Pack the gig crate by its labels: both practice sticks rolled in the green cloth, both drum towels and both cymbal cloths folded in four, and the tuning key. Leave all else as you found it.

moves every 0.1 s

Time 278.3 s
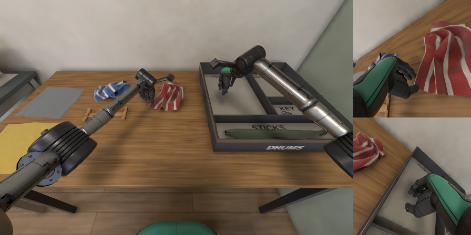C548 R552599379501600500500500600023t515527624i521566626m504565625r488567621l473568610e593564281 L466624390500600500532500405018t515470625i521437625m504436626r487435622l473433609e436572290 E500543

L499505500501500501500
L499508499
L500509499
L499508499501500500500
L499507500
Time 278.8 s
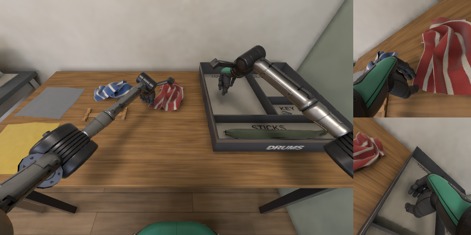C548 R552599379501600500500500600023t515527624i521566626m504565625r488567621l473568610e593564281 L466628390499600501532501405018t515470625i521437625m504436626r487435622l473433609e437573289 E500543

L500506500
L501506499
L500505499
L499505500
hold
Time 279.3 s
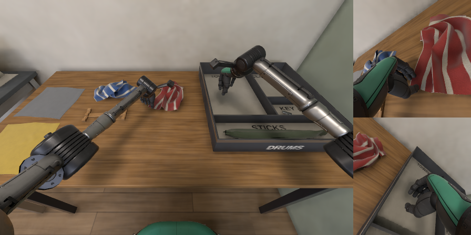C548 R551599379501600500500500600023t515527624i521566626m504565625r488567621l473568610e593564281 L466630390499600502532502405019t515470625i521437625m504436626r487435622l473433609e437574289 E500543

L500502500
hold
hold
Lt501495500i500503500m500503500r500504500l500502500
Lt501493500i500505500m500506500r500506500l500505500
Lt501493500i500506500r500506500
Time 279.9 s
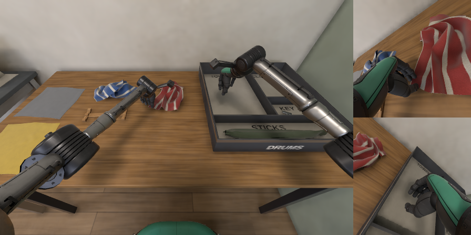C548 R551599379500600500500500600023t515527624i521566626m504565625r488567621l473568610e593565281 L466630390499600501532502405011t515466625i521440626m504440626r487440622l473436609e437573289 E500543

Lt500493500i500506500m500506500r500506500l500505500
Lt500494500i500506500m500506500r500506500l500505500
Lt500493500i500506500m500506500r500506500l500505500
Lt500492499i500506499m500506499r500506499l500505500
Li500507498m500506499r500506499l500505500
